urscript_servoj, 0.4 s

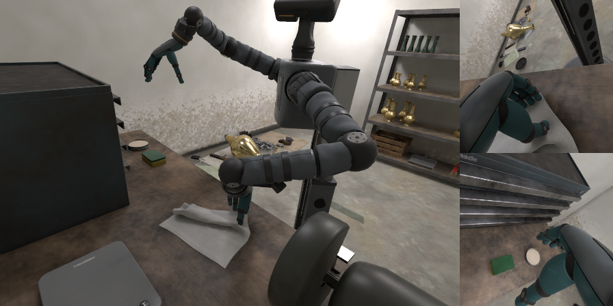R joints 110 6 -78 71 -110 94 -118, 522 41 336, 0 0 -100, 100 0 0, 96, tips 15 -12 123, 21 106 124, 4 106 125, -13 107 122, -28 104 102. L joints -47 70 32 104 109 -84 -104, 229 351 19, 0 0 -100, 17 98 0, 36, tips 15 -21 124, 21 -72 126, 4 -73 126, -12 -73 122, -28 -75 109. Torso joints 785. Camera 256 919 478, 3 -91 -42, -100 -5 4
servoj([1.9187, 0.1031, -1.3547, 1.2347, -1.9123, 1.6393, -2.0550]) # right
rq_move(0) # right
set_thumb([0.015, -0.012, 0.123]) # right
set_index([0.021, 0.106, 0.124]) # right
set_middle([0.004, 0.106, 0.125]) # right
set_ring([-0.013, 0.107, 0.122]) # right
set_little([-0.028, 0.104, 0.102]) # right
servoj([-0.8285, 1.2214, 0.5625, 1.8112, 1.9100, -1.4678, -1.8080]) # left
rq_move(159) # left
set_thumb([0.015, -0.021, 0.124]) # left
set_index([0.021, -0.072, 0.126]) # left
set_middle([0.004, -0.073, 0.126]) # left
set_ring([-0.012, -0.073, 0.122]) # left
set_little([-0.028, -0.075, 0.109]) # left
set_torso([0.785])

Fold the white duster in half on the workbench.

servoj([1.9198, 0.0979, -1.3549, 1.2243, -1.9117, 1.6383, -2.0600]) # right
servoj([-0.7849, 1.2114, 0.5177, 1.7943, 1.8954, -1.4695, -1.8156]) # left
set_thumb([0.015, -0.022, 0.124]) # left
set_index([0.021, -0.073, 0.125]) # left
set_middle([0.004, -0.072, 0.126]) # left
set_little([-0.027, -0.074, 0.109]) # left
